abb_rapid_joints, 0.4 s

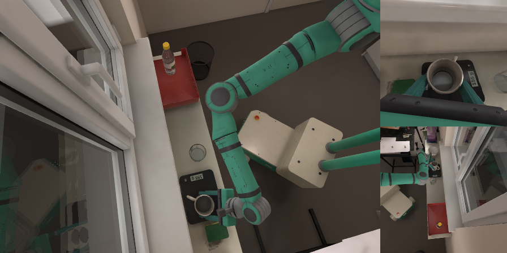R joints -50 69 -100 90 34 -95 -67, 149 677 785, 51 32 -80, 53 -85 0, 80. Camera 224 646 1686, 17 -26 -95, -85 -53 -1
MoveAbsJ [-49.7,69.0,-99.7,90.1,34.4,-95.4,-67.2], vmax, fine, tool0;
g_MoveTo 79.7;

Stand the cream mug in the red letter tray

MoveAbsJ [-49.3,71.3,-98.5,92.5,36.5,-97.5,-67.3], vmax, fine, tool0;
g_MoveTo 69.3;
